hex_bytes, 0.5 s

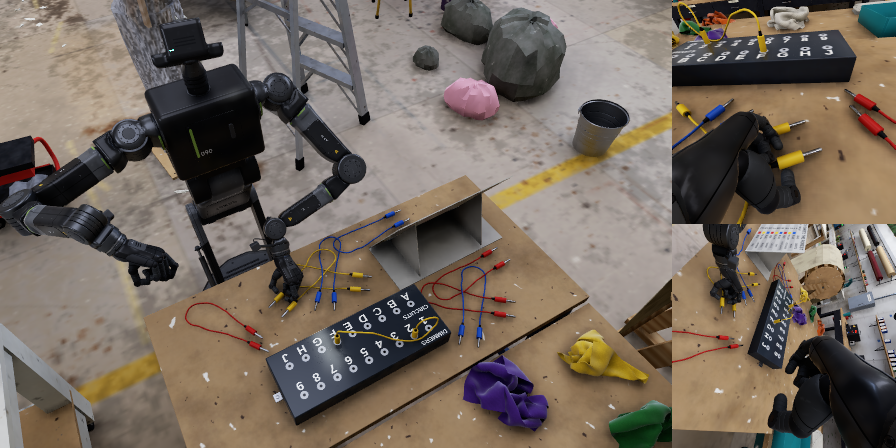R -467 1031 670, 10 91 -41, 97 0 23, 17, tips 17 25 106, 17 69 107, 6 43 74, -10 40 66, -21 39 60. L -211 1363 828, -31 86 -39, -78 0 62, 16, tips 17 -25 106, 17 -69 108, 6 -44 75, -10 -40 66, -21 -39 59. Base. Camera 1365, -2 77 64, 100 3 0

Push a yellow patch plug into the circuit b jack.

800800800800800800D318008008008008008008008008008008008008008008007F780480A800800800D3F800800800800800800800800800800800800800800800800800800
